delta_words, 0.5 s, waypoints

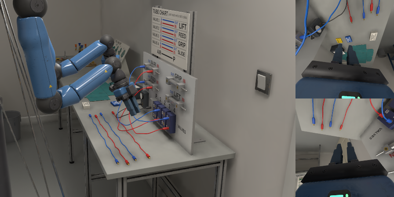R -46 528 1429, 44 88 -16, 58 -14 80, 19. L -184 484 1911, 11 90 43, -99 4 15, 18. Base. Camera 734, 1 31 95, 100 -2 0

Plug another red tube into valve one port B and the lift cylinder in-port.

R right 19 down 28 near 30 tipaway 2 cw 26 tipleft 5 L left 31 down 63 away 8 tipnear 4 ccw 28 tipleft 2 B500500500
